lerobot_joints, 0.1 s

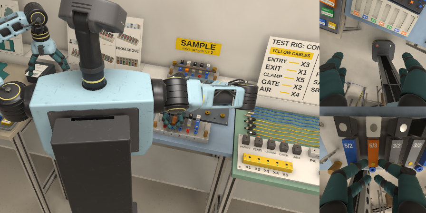R joints 35 76 -62 123 -108 81 -25, 317 -293 51, -15 2 -99, -32 -95 3, 16, tips 19 -16 130, 19 17 130, -19 10 128, -19 -10 128. L joints 104 60 -78 124 -70 106 -23, 361 204 341, 0 0 -100, 0 -100 0, 112, tips 19 66 131, 19 -66 131, -19 -66 131, -19 66 131. Torso joints 798. Base. Camera -620 -89 992, 75 -11 -66, -11 -99 4
{"right_j1.pos": 35.2, "right_j2.pos": 75.7, "right_j3.pos": -62.3, "right_j4.pos": 123.4, "right_j5.pos": -107.6, "right_j6.pos": 80.5, "right_j7.pos": -25.3, "right_grip.pos": 15, "right_thumb_x.pos": 18.6, "right_thumb_y.pos": -15.5, "right_thumb_z.pos": 129.6, "right_index_x.pos": 18.6, "right_index_y.pos": 17.0, "right_index_z.pos": 130.2, "right_middle_x.pos": -18.6, "right_middle_y.pos": 10.4, "right_middle_z.pos": 128.4, "right_ring_x.pos": -18.6, "right_ring_y.pos": -10.5, "right_ring_z.pos": 128.4, "left_j1.pos": 103.9, "left_j2.pos": 60.4, "left_j3.pos": -77.6, "left_j4.pos": 124.1, "left_j5.pos": -70.0, "left_j6.pos": 106.0, "left_j7.pos": -22.7, "left_grip.pos": 100, "left_thumb_x.pos": 18.6, "left_thumb_y.pos": 66.1, "left_thumb_z.pos": 131.0, "left_index_x.pos": 18.6, "left_index_y.pos": -66.1, "left_index_z.pos": 131.0, "left_middle_x.pos": -18.6, "left_middle_y.pos": -66.1, "left_middle_z.pos": 131.0, "left_ring_x.pos": -18.6, "left_ring_y.pos": 66.1, "left_ring_z.pos": 131.0, "t1.pos": 798.4, "forward.pos": 0.0, "left.pos": 0.0, "turn_left.pos": 0.0}

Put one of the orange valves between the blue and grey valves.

{"right_j1.pos": 35.3, "right_j2.pos": 75.3, "right_j3.pos": -62.3, "right_j4.pos": 123.0, "right_j5.pos": -107.5, "right_j6.pos": 80.8, "right_j7.pos": -25.4, "right_grip.pos": 23, "right_thumb_x.pos": 18.6, "right_thumb_y.pos": -21.0, "right_thumb_z.pos": 131.1, "right_index_x.pos": 18.6, "right_index_y.pos": 20.8, "right_index_z.pos": 131.3, "right_middle_x.pos": -18.6, "right_middle_y.pos": 9.8, "right_middle_z.pos": 128.3, "right_ring_x.pos": -18.6, "right_ring_y.pos": -9.9, "right_ring_z.pos": 128.2, "left_j1.pos": 104.0, "left_j2.pos": 60.3, "left_j3.pos": -77.7, "left_j4.pos": 124.0, "left_j5.pos": -70.0, "left_j6.pos": 106.0, "left_j7.pos": -22.7, "left_grip.pos": 100, "left_thumb_x.pos": 18.6, "left_thumb_y.pos": 66.1, "left_thumb_z.pos": 131.0, "left_index_x.pos": 18.6, "left_index_y.pos": -66.1, "left_index_z.pos": 131.0, "left_middle_x.pos": -18.6, "left_middle_y.pos": -66.1, "left_middle_z.pos": 131.0, "left_ring_x.pos": -18.6, "left_ring_y.pos": 66.1, "left_ring_z.pos": 131.0, "t1.pos": 798.3, "forward.pos": 0.0, "left.pos": 0.0, "turn_left.pos": 0.0}
